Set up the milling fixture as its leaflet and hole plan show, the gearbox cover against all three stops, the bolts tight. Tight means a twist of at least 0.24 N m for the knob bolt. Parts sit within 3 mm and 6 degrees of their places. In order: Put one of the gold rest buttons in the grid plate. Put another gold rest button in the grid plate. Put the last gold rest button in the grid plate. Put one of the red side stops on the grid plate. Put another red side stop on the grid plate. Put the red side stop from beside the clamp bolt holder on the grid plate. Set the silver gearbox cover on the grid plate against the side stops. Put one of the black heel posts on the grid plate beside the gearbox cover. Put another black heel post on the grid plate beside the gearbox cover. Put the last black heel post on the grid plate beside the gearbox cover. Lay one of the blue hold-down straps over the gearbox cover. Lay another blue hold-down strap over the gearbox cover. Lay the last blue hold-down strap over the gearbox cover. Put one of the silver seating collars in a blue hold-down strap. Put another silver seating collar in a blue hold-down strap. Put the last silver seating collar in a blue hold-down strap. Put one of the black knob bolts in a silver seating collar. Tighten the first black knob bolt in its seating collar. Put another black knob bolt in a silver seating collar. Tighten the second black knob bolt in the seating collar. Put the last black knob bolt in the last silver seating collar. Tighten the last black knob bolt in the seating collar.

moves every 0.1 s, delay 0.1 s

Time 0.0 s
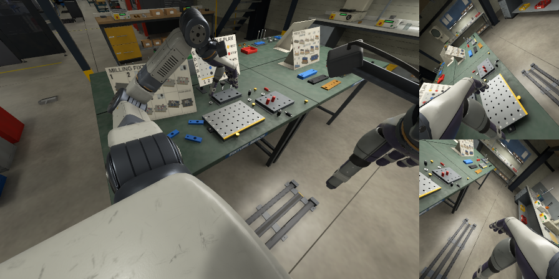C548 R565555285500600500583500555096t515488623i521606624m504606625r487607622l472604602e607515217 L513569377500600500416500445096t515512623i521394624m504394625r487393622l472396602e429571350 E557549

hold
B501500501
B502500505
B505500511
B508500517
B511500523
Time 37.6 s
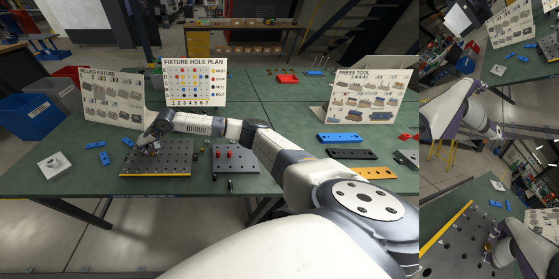C546 R432628349496600505400496498012t514528624i515565625m506545563r490542556l478542551e539585340 L356569254500600500548500412096t515512623i521394624m504394625r487393622l472396602e377571168 E472547

R500464501i500501500m500500502r500499502l500499501
R500456500i500502500m500498506r500497503l500500503
R500456499m500499504r500499506l500499504
R500462500m500499507r500499504
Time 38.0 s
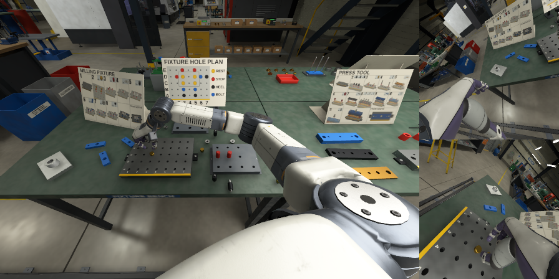C546 R432613350496600505400496498015t515526624i515567625m506544567r490540560l478541554e538579342 L356569254500600500548500412096t515512623i521394624m504394625r487393622l472396602e377571168 E472547

R500471500m500500505r500500503l501498504
R500479500m500500505r500500502
R500489500r500500502l501499503
Rm500500502r500500502
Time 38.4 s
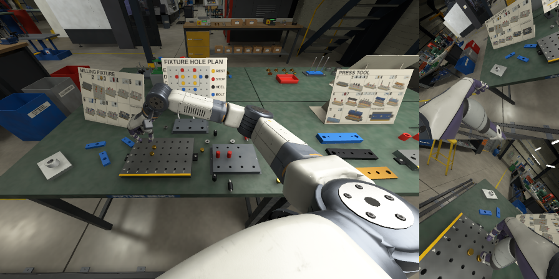C546 R432604350496600505400496498015t515526624i515567625m506544572r490540563l479539557e537575343 L356569254500600500548500412096t515512623i521394624m504394625r487393622l472396602e377571168 E472547

Rr500500502l500500502
hold
Rr500500502
Rt500499500i500502501m500500501
Rt500491502i500511503m499501510
Rt500478502i501523502m498514535
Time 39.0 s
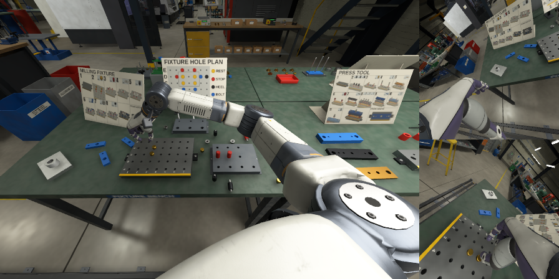C546 R432604350496600505400496498018t515524625i515571626m506543576r490540566l479539560e537575343 L356569254500600500548500412096t515512623i521394624m504394625r487393622l472396602e377571168 E472547

Rt500468500i504531499m497543548
Rt500471497i507526497m499557539
Ri506516497m502544518
Ri505506498m503524502
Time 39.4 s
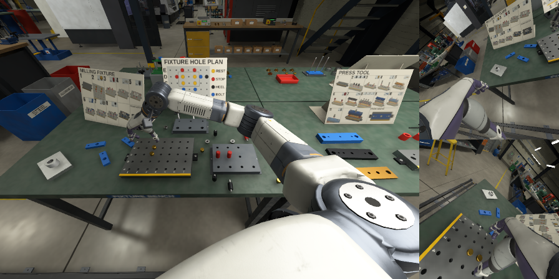C546 R432604350496600505400496498088t515493624i520602625m504589625r490540566l479539560e537575343 L356569254500600500548500412096t515512623i521394624m504394625r487393622l472396602e377571168 E472547

Rm502511499
hold
R504501501500502500500t500511501i500490500m500488500
R512504502499507500500i500491500m500488500
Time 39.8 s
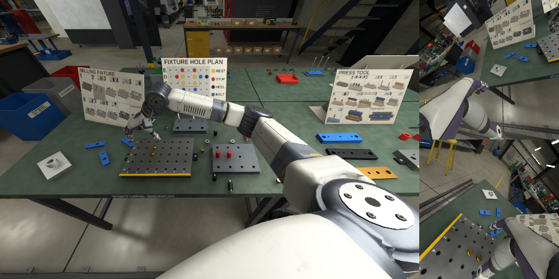C546 R432604350496600505400496498096t515489623i524601626m507605625r490540566l479539560e537575343 L356569254500600500548500412096t515512623i521394624m504394625r487393622l472396602e377571168 E472547

R524507503499512500500t500514501i500491499m500488500e526502501
R533510505499517500500t500512500i500492499m500488500e534504500
R539511506499519500500t500512500i500489500m500488500e538504499
R540513506499520499500t500512500i500488500m500488500
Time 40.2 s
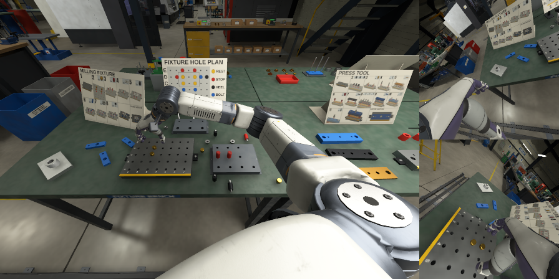C546 R443608351497600504402496519063t515507625i523587625m506585625r490540566l479539560e549577343 L356570254500600500548500412096t515512623i521394624m504394625r487393622l472396602e377572168 E472547

R540512506499520499500t500511500i500488500m500488500
R540512506499521499500t500510500i500490500m500495500
R540512506499521499500t500503500i500495500m500495500
R540512506499520500500t500502500i500497500m500497500
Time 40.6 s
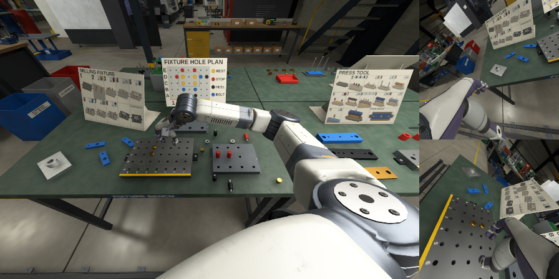C546 R456612354499600504409497541041t515518625i523574625m506575625r490540566l479539560e560578342 L356570254500600500548500412096t515512623i521394624m504394625r487393622l472396602e377572168 E472547

R540512506499520500500m500499500
R540513506498520500500t500506499i500496499m500497499r500500498l500500499
R539513506498520499500t500502500i500499500m500499500r499500500l501500500
R540512506499520499500t500506499i500497500m500496499r500500499l500500499
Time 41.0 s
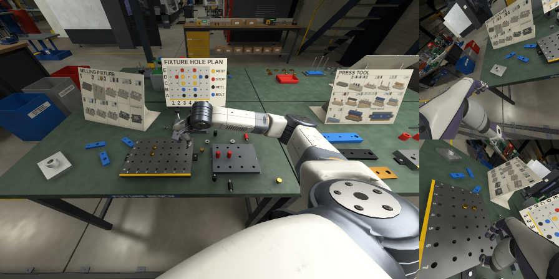C546 R472616356499600502423498564036t515521624i523571625m506572625r490540566l479539559e572580339 L356569254500600500548500412096t515512623i521394624m504394625r487393622l472396602e377572168 E472547

R538511506499520500500t500499500i500501500m500500501r500500501l500500501e527497489
R536511505499518500500m500501500
R529510504499515500500
R521508503499511499500m500501500
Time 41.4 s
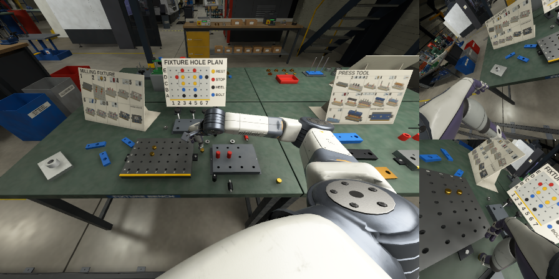C546 R487622359499600501443499582035t515521624i523572625m506572625r490540566l479539560e585580334 L356570254500600500548500412096t515512623i521394624m504394625r487393622l472396602e377572168 E472547

R513504502499507500500
hold
hold
hold
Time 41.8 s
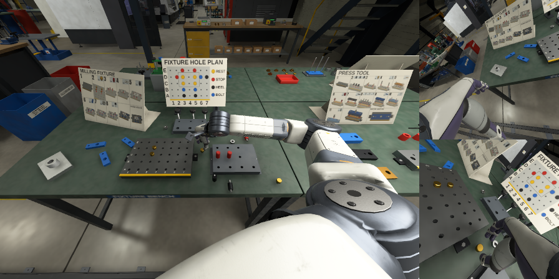C546 R491622359499600500449500586036t515521624i523572625m506573625r490540566l479539560e587580332 L356570254500600500548500412096t515512623i521394624m504394625r487393622l472396602e377572168 E472547

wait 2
R498511500500500499500
R497521500
R498527500
R500523501
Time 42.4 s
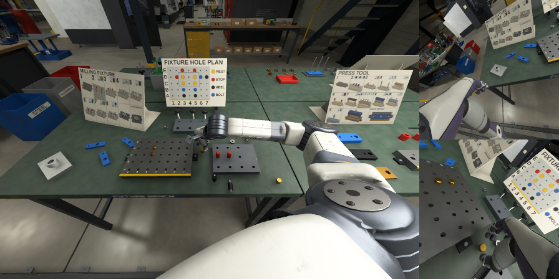C546 R490629359500600500449500586036t515521624i523572625m506572625r490540566l479539560e586582332 L356570254500600500548500412096t515512623i521394624m504394625r487393622l472396602e377572168 E472547

R500514501
hold
hold
hold
Rt500511500i500490500m500488500
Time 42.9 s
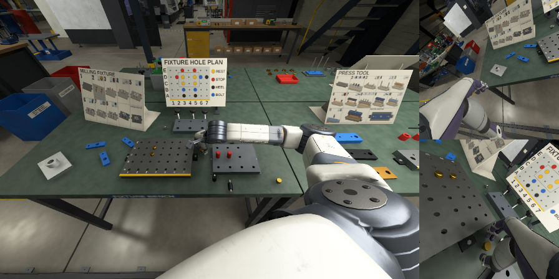C546 R490632359500600500449500586036t515521624i523572625m506572625r490540566l479539560e586584331 L356570254500600500548500412096t515512623i521394624m504394625r487393622l472396602e377572168 E472547

hold
Rt500511500i500489500m500488500
Rt500508500i500496500
Rt500498500i500496500m500499499
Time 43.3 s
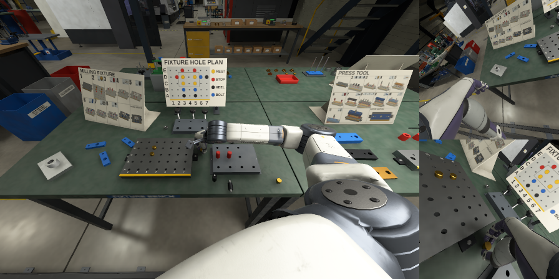C546 R490632359500600500449500586015t515531624i523561625m507561626r490540566l479539560e586584331 L356570254500600500548500412096t515512623i521394624m504394625r487393622l472396602e377572168 E472547

Rt500501499i500501500m500498499l500500499
Rt501506498i500498499m500495498r500500499
Rt501513496i499496498m499493498r500500497l501500497
Rt501515496i499494498m499492497
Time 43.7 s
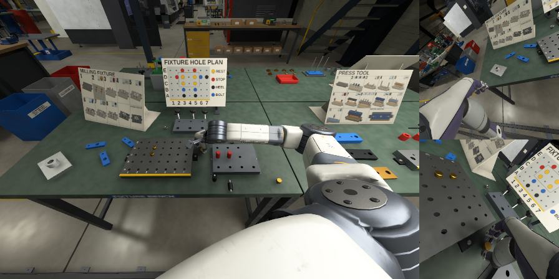C546 R490632359500600500449500586014t515531624i524560625m507560626r490540566l478539559e586584331 L356570254500600500548500412096t515512623i521394624m504394625r487393622l472396602e377572168 E472547

Rr500500497l501501497
Rr500500497l501500497
Rt500508498i500497500m500495498r500500497
Rr500500497l500500498
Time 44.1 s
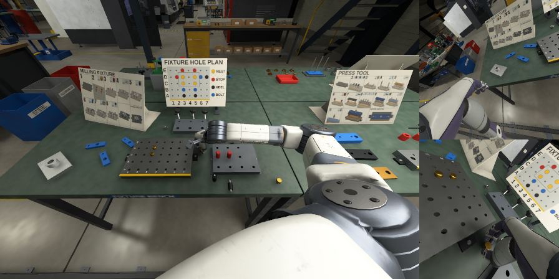C546 R490632359500600500449500586012t516532624i523560625m506560626r490540562l479540556e586584331 L356570254500600500548500412096t515512623i521394624m504394625r487393622l472396602e377572168 E472547

Ri499497499r500500497l500500498
R500494500l500500498
R499483500
R490471501r499501498l500501498
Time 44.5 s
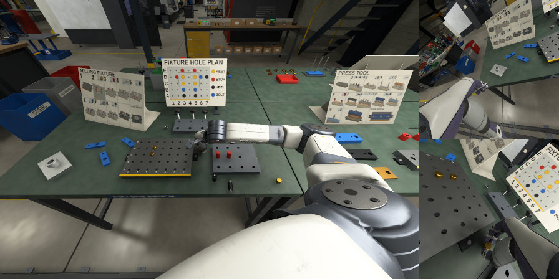C546 R490631359500600500449500586013t515532624i523560625m506560626r491540559l479540553e586584331 L356570254500600500548500412096t515512623i521394624m504394625r487393622l472396602e377572168 E472547

R476465501e475493516
R460471501e459498520
R450484502r500502499l500501499e449503519
R444495503e444507515
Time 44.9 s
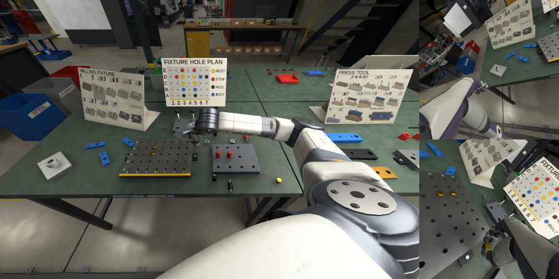C546 R477619360500600500449500586013t515532624i523560625m506560626r490541557l479541551e573582338 L356569254500600500548500412096t515512623i521394624m504394625r487393622l472396602e377571168 E472547

R443499503
R446501503
R453504502t499510497i500496499m500494498r500501499
R465508501t499512496i500495498m500493497
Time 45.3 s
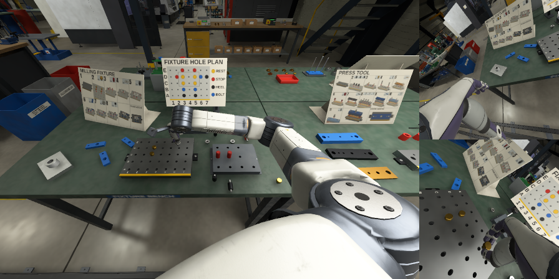C546 R459619360501600500449501586013t515532624i523560625m506560626r490542556l478541551e557584340 L356570254500600500548500412096t515512623i521394624m504394625r487393622l472396602e377571168 E472547

R482513501501500501500t500513496
R494514500
Rt500508498i499498500m500494498
hold
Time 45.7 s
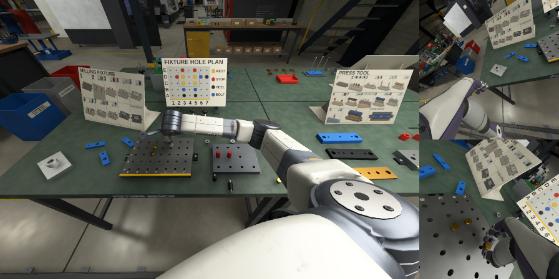C546 R452624361500600500449500586012t514532624i524559625m506560626r490543556l478541551e548587340 L356569254500600500548500412096t515512623i521394624m504394625r487393622l472396602e377572168 E472547

hold
R500500500
hold
hold
R499501500503500500500
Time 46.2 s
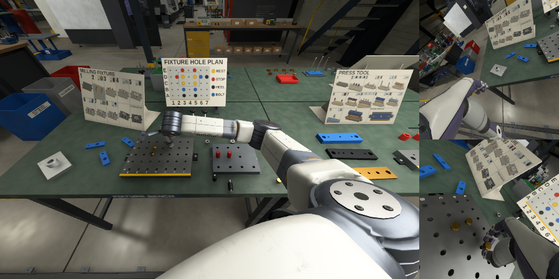C546 R452624361500600500448500586013t514532624i523560625m507561626r490543556l478541551e548587340 L356570254500600500548500412096t515512623i521394624m504394625r487393622l472396602e377572168 E472547

R498502499506500501500
R498504498
R499505499
R500506500
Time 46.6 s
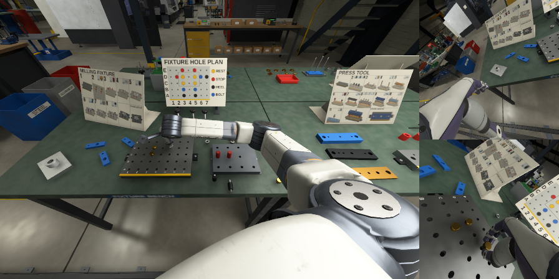C546 R451624360499600506449495586013t514532624i523560625m507561626r490543556l478541551e548588339 L356570254500600500548500412096t515512623i521394624m504394625r487393622l472396602e377572168 E472547

R500507500
R500508500
R500508500
R500506500t501508498i500497499m499494497
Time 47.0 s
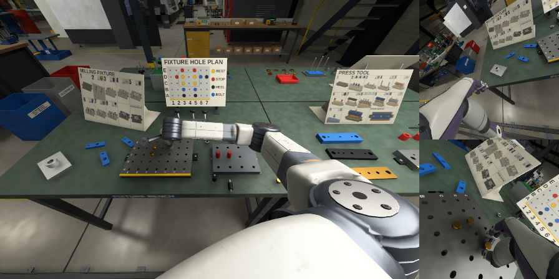C546 R451627360499600506448495586013t514532624i523560625m507561626r490543556l478541551e548589339 L356570254500600500548500412096t515512623i521394624m504394625r487393622l472396602e377572168 E472547

hold
Rt502509498m500493497
Rt502511497i499496499m500493497
Rt502512496i499495498m500492496
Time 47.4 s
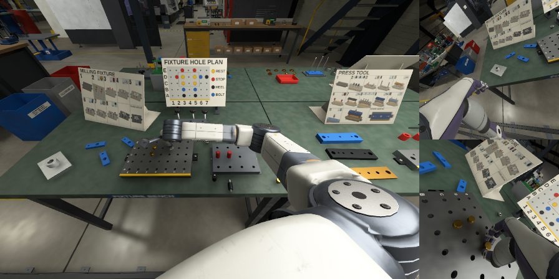C546 R451628361499600506449494586013t514532624i524559625m506560626r490543556l478541551e548589339 L356570254500600500548500412096t515512623i521394624m504394625r487393622l472396602e377572168 E472547

Rt501506498i499498499m500496498
Rt499500500i501500500m499500500
Rt500498500i500503500m500502500
Rt500495500i500504500m500504500
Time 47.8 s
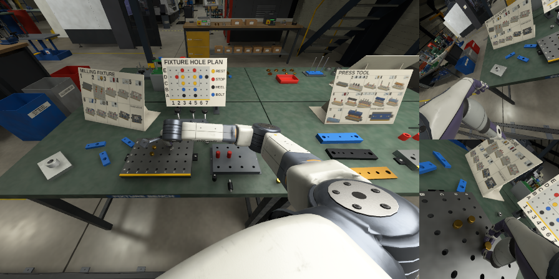C546 R451628360499600506448495586013t515532624i524560625m506561626r490543556l478541551e548589339 L356570254500600500548500412096t515512623i521394624m504394625r487393622l472396602e377572168 E472547

Rt500489500i500511500m500512499r500499502l500499501
Rt501486500i500511500m500512499r500497503l501497503
Rt501486501m500507500r500498506l500498505
Rt501489501r500499504
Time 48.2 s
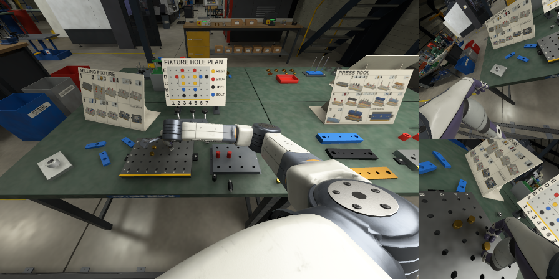C546 R451628361499600506449495586030t515525623i524569625m506571625r490541557l478540552e548589338 L356570254500600500548500412096t515512623i521394624m504394625r487393622l472396602e377572168 E472547

Rt500492501m500499500r500500503l500500503
Rr500500502l500501503
R501495499r500500502e501494503
R502481499r500500502l501500502
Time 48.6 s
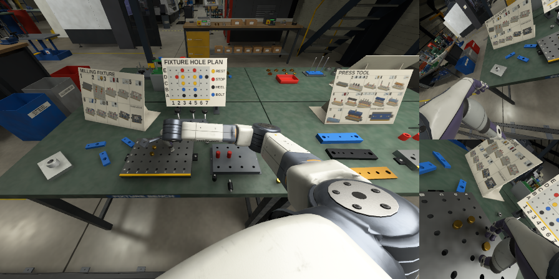C546 R451628361499600506449495586040t515518624i524573625m506573625r490540562l478539557e548589339 L356570254500600500548500412096t515512623i521394624m504394625r487393622l472396602e377572168 E472547

R512469496501497500500t500501500r500500502
R528465491500492500500t500506500r500500502l501500501
R545474485500487500500r500500502l500500501
R555485482499484500500t500505500
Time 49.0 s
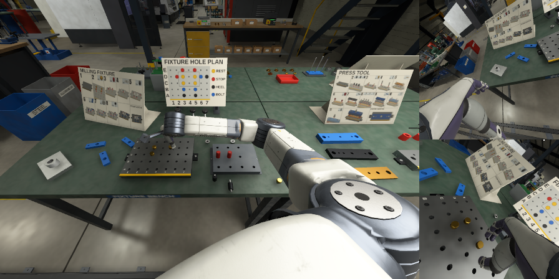C546 R456619359499600506445494583041t515516624i524573625m506572625r490540565l479539559e553585340 L356570254500600500548500412096t515512623i521394624m504394625r487393622l472396602e377571168 E472547

R559496480499483499500
R559500480499483499500e572482481
R559501479498482499500
R560500478498482500500
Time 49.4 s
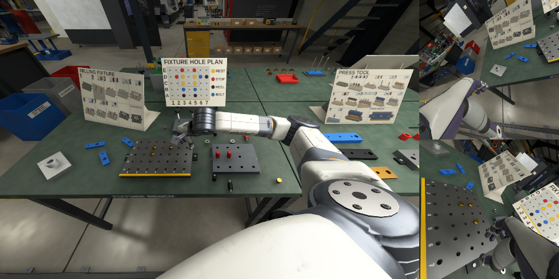C546 R479616351498600505427495568037t515521624i524573625m506572625r490540566l479539560e585577334 L356570254500600500548500412096t515512623i521394624m504394625r487393622l472396602e377572168 E472547

R560500479498483500500
R560500479499483500500
R560500479499482499500
R559501479499482499500
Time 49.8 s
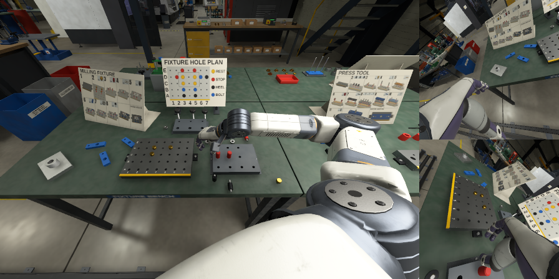C546 R499616344498600503415496552036t515521624i524573625m506572625r490540566l479539560e605568324 L356570254500600500548500412096t515512623i521394624m504394625r487393622l472396602e377572168 E472547

R559501479498482499500
R559501480498483499500
R560500480499483499500
R560500481499483500500e520459445
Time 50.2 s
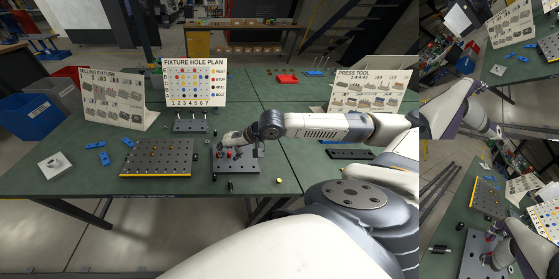C546 R522616336498600502405498530036t515521624i524573625m506572625r490540566l479539560e622551304 L356570254500600500548500412096t515512623i521394624m504394625r487393622l472396602e377572168 E472547

R560500480499483500500
R559500481499483500500
R560500480499482499500
R560500480499482499500
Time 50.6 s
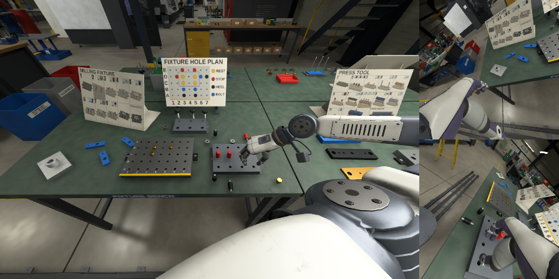C546 R545615329499600501400499509036t515521624i524573625m506572625r490540566l479539560e629536283 L356569254500600500548500412096t515512623i521394624m504394625r487393622l472396602e377571168 E472547

R557503480499483499500
R551508482499485499500
R538514487499488499500
R523519493
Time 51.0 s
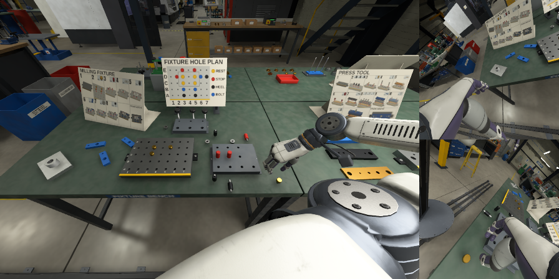C546 R566616322499600501401499487036t515521624i524573625m506572625r490540566l479539560e631532269 L356569254500600500548500412096t515512623i521394624m504394625r487393622l472396602e377571168 E472547

R510517498
R503510500
hold
R500500499500499500500
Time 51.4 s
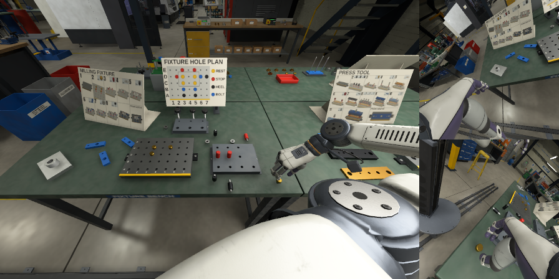C546 R572622320500600500402500482036t515521624i524573625m506572625r490540566l479539560e631533268 L356569254500600500548500412096t515512623i521394624m504394625r487393622l472396602e377571168 E472547

hold
hold
hold
R498504500
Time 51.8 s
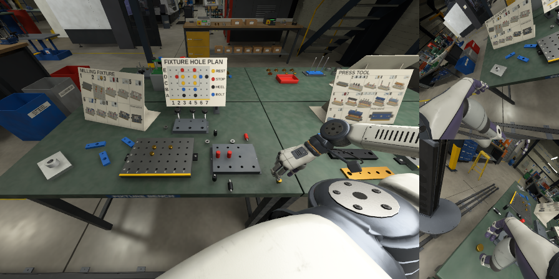C546 R572622320500600500402500481036t515521624i524573625m506572625r490540566l479539560e631533268 L356569254500600500548500412096t515512623i521394624m504394625r487393622l472396602e377571168 E472547

R497509499
R497516498
R499520499500501499500
R500520500
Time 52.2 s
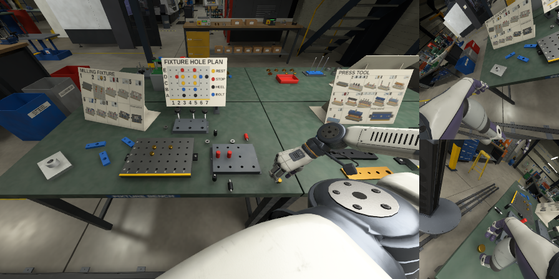C546 R571626320500600500402500481036t515521624i524573625m506572625r490540566l479539560e631534270 L356569254500600500548500412096t515512623i521394624m504394625r487393622l472396602e377571168 E472547

R500517500
R500510500
hold
hold
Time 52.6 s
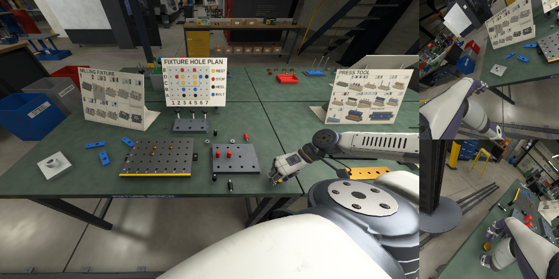C546 R571632320500600500402500482036t515521624i524573625m506572625r490540566l479539560e631536274 L356569254500600500548500412096t515512623i521394624m504394625r487393622l472396602e377571168 E472547

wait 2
Rt500512500i500490500m500488500
hold
Rt500512500i500489500m500488500
Rt500504500i500493501
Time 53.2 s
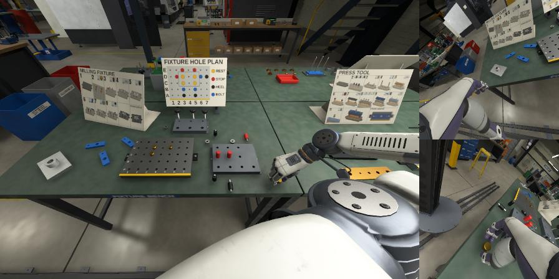C546 R571632320500600500402500482021t515529625i524566625m506564625r490540566l479539560e631536274 L356569254500600500548500412096t515512623i521394624m504394625r487393622l472396602e377571168 E472547

Rt500499500m500500499
Rt500502499i500497500m500498499
Rt501508498i499499499m500496499
Rt501514496i499497498m500494498r500500497l500500497
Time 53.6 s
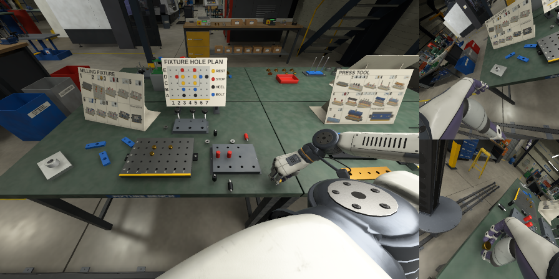C546 R571632320500600500402500482015t515530625i524560626m506561625r490540566l479539560e631536274 L356569254500600500548500412096t515512623i521394624m504394625r487393622l472396602e377571168 E472547

Rl501500497
Ri499495498m500494498
Rt500511497r500500497l501501498
Rl501500498
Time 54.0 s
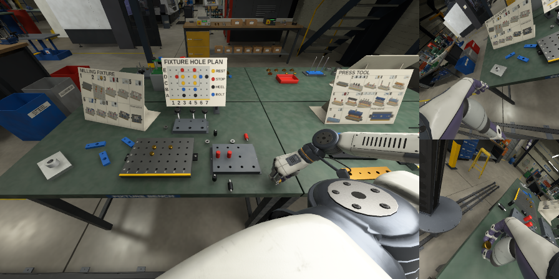C546 R571632320500600500402500482013t515533624i524560625m507561626r490540563l479539557e631536274 L356569254500600500548500412096t515512623i521394624m504394625r487393622l472396602e377571168 E472547

Rm499493497r500500497l500500498
Rr500500497l500500498
R499493500
R497481501t501511497r500501497l500501498
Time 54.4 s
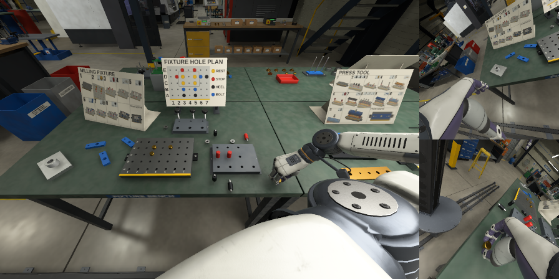C546 R571632320500600500402500482013t515533624i524560625m506560626r491540560l479540554e631536274 L356569254500600500548500412096t515512623i521394624m504394625r487393622l472396602e377571168 E472547

R485474504
R468477509
R452486513r499501499l500501498
R445493516
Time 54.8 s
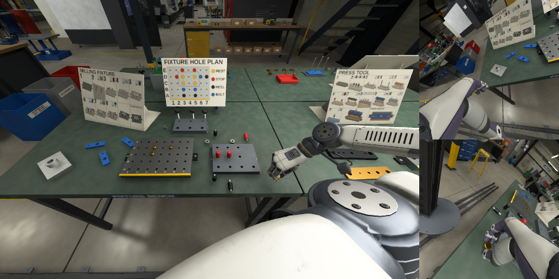C546 R564623322501600500402501482013t515533624i524560625m506560626r491541557l479541552e630536277 L356569254500600500548500412096t515512623i521394624m504394625r487393622l472396602e377571169 E472547

R443497517
R442499516500500501500r500502499
R443499516
R442499515t500513496i499495498m500493497
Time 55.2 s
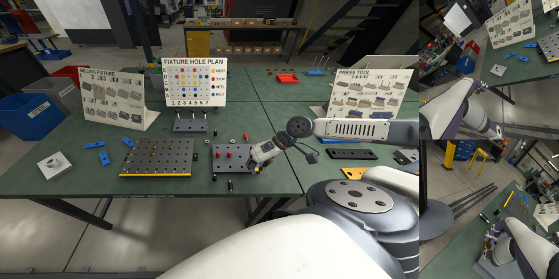C546 R545622327501600500402501481012t515533624i524560625m506560626r490542556l478541551e628542290 L356569254500600500548500412096t515512623i521394624m504394625r487393622l472396602e377571168 E472547

R442498516t501515496i499494498m500492497
R443498516t501515495
R442498517t501513496m500493497e466531548
R443499516t500511497i499496499
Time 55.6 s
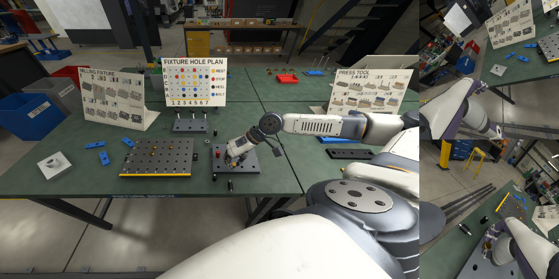C546 R522622332500600500402500481012t515533624i524560625m506560626r490543556l478541551e619556309 L356569254500600500548500412096t515512623i521394624m504394625r487393622l472396602e377571168 E472547

R442498516t500512496i499495498
R443499516t501514496i499494498m499492497
R443498516t501515495
R443499516
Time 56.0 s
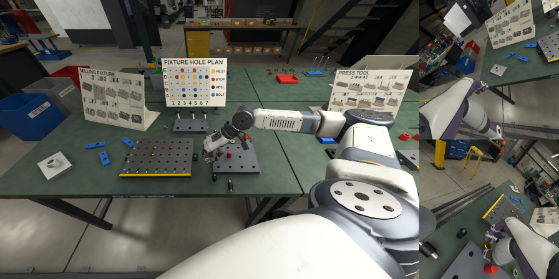C546 R500622338500600499402500481012t515533624i524560625m506560626r490543556l478541551e602566326 L356570254500600500548500412096t515512623i521394624m504394625r487393622l472396602e377572168 E472547

R442499515
R443498516m500491496
R444498516e446507522
R444498516e445504519
